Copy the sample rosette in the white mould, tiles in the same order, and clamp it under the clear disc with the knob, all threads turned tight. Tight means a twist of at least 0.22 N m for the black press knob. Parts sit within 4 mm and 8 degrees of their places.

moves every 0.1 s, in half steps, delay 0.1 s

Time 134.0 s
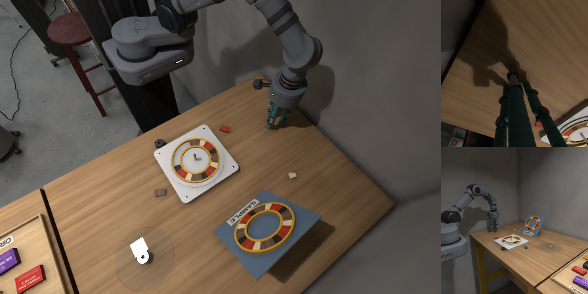C563 R549668361500600500543500410036e508567393

hold
hold
hold
R500502500500500500495
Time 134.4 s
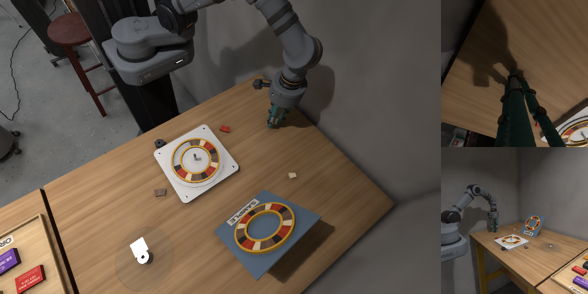C563 R549668361500600500543500410027e508567393

hold
hold
R498486499
R495472497498498499500
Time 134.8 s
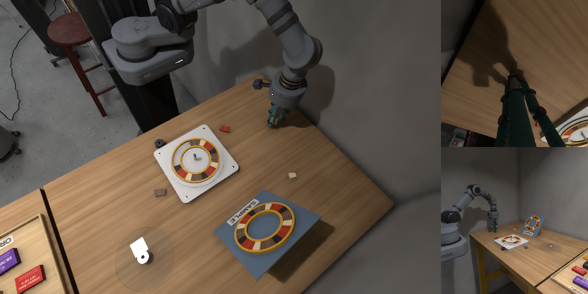C563 R549668361500600500543501410026e508566393

R477460492498492499500
R453460487498486499500
R428472478498480499500
R408488473498478499500e444470503
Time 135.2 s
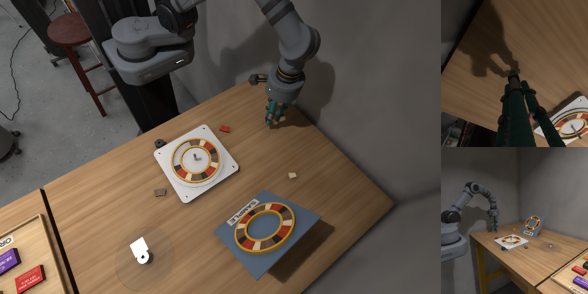C563 R542660359501600498550498413027e500559395

R398496467497478501500e443474502
R398500467496478503500
R399500465496476503500
R399502465497476501500
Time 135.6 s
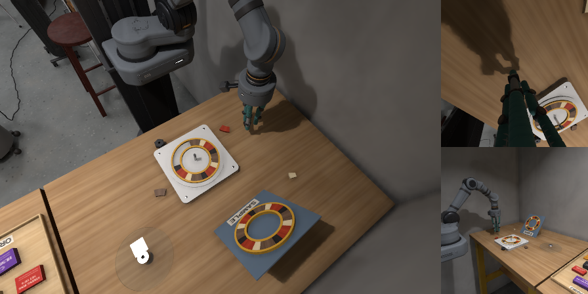C563 R520659352503600496564495423027e487553394

R398502467497478501500
R398500467495478502500
R402498467495478502500
R404500468496478503500
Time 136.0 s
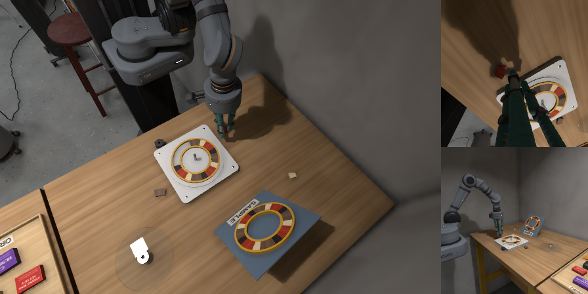C563 R498659344504600494576493436026e476549392

R412500470496480503500
R423502476497482501500
R438500481497486501500e475504492
R454500485497490501500
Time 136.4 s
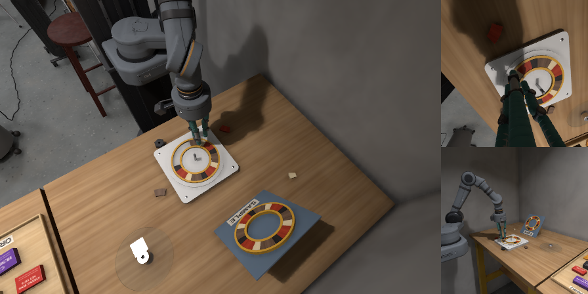C563 R479659338505600492585491448026e469548389

R472506492498492504500
R489512494
hold
R500502500
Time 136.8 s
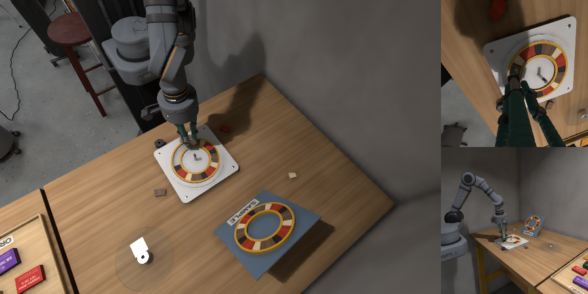C563 R474661336505600491587492452026e468549387

hold
hold
R500504500501498498500
R498508499
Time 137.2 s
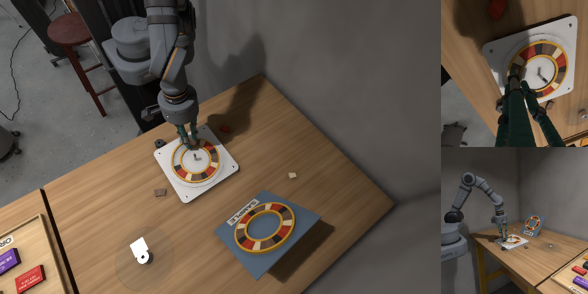C563 R474661336505599491587492452026e467549387

R498508499498498499500
R500506500
R501502503
R500502504502502501500
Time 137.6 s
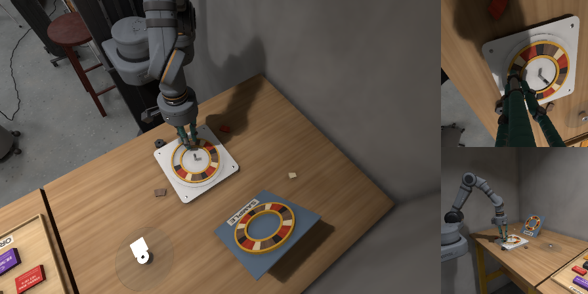C563 R474662336506599491588491453026e467549387

R501502503505506503500
R503502499509508505500
R505504498511508506500
R505504498509508505500
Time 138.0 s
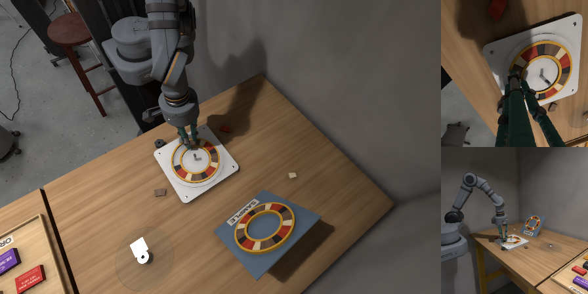C563 R475663337503600495586495449026e469550384

R503500499504506505500
R502500501
hold
hold
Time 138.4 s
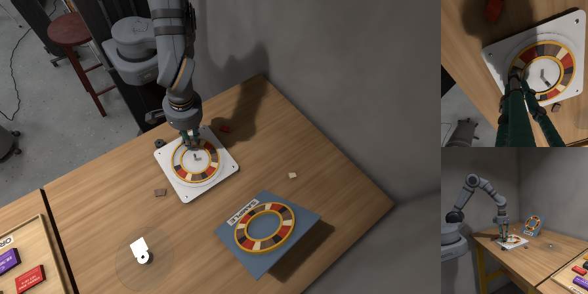C563 R475663337500600498584499446026e470551382

R500500500501500498515
R500500500500500500507
hold
R500500500500500500500
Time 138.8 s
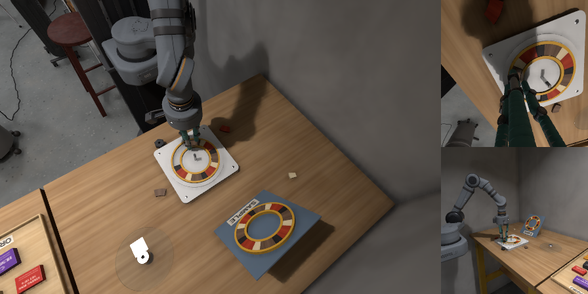C563 R475663337500600498584499446034e470551383

R502500501
R506490501501504498500
R515480506500510500503
R536484517500524500500
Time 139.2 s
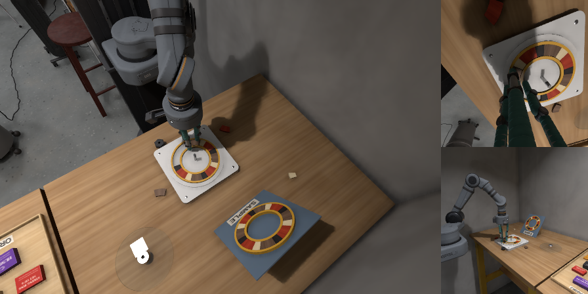C563 R476661337501600499583499444034e470550384

R562492532500538500500
R583498541502550501500
R591500545503558499500
R586502542501554498500
